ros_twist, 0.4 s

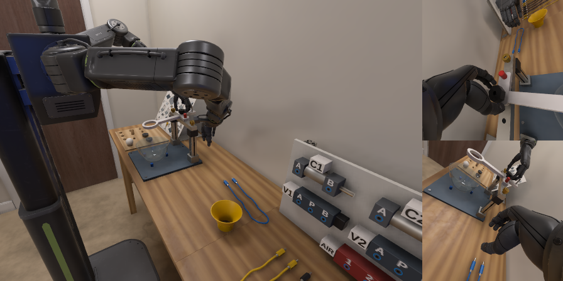R 475 -166 214, 0 0 -100, 27 96 0, 38, tips 12 14 105, 18 65 106, 4 64 106, -11 66 103, -23 67 92. L 518 148 252, 0 1 -100, -58 81 1, 43, tips 13 -12 104, 20 -67 105, 5 -67 105, -8 -34 52, -18 -33 47. Base. Camera 59 -813 590, 50 75 -44, 83 -55 2

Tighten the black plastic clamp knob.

right_twist: {linear: {x: 0.000, y: 0.000, z: 0.000}, angular: {x: 0.00, y: 0.00, z: 0.00}}
right_gripper: {position: 0.038}
right_thumb: {thumb_x: 0.000, thumb_y: 0.000, thumb_z: 0.000}
right_index: {index_x: 0.000, index_y: 0.000, index_z: 0.000}
right_middle: {middle_x: 0.000, middle_y: 0.000, middle_z: 0.000}
right_ring: {ring_x: 0.000, ring_y: 0.000, ring_z: 0.000}
right_little: {little_x: 0.000, little_y: 0.000, little_z: 0.000}
left_twist: {linear: {x: -0.003, y: -0.003, z: 0.001}, angular: {x: -0.02, y: 0.02, z: 1.19}}
left_gripper: {position: 0.042}
left_thumb: {thumb_x: 0.000, thumb_y: 0.000, thumb_z: 0.000}
left_index: {index_x: 0.000, index_y: 0.000, index_z: 0.000}
left_middle: {middle_x: 0.000, middle_y: 0.000, middle_z: 0.000}
left_ring: {ring_x: 0.000, ring_y: 0.001, ring_z: 0.003}
left_little: {little_x: 0.000, little_y: 0.000, little_z: 0.000}
cmd_vel: {linear: {x: 0.000, y: 0.000}, angular: {z: 0.000}}
